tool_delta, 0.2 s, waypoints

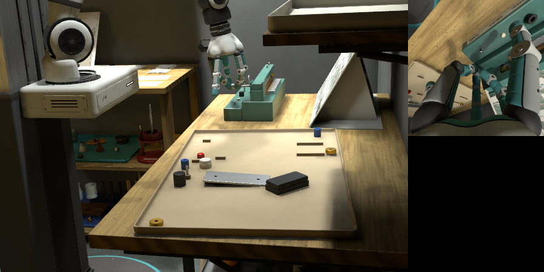R 65 332 1620, 18 98 -4, 96 -18 -22, 9, tips 0 -9 145, 89 -29 145, 9 11 146, -7 12 146, -100 -33 140. Base. Camera 438, -2 29 96, 100 6 0

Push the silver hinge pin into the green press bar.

R503501499500500500491t500518487i500500500m481490487r519486485l500500500 B500500500
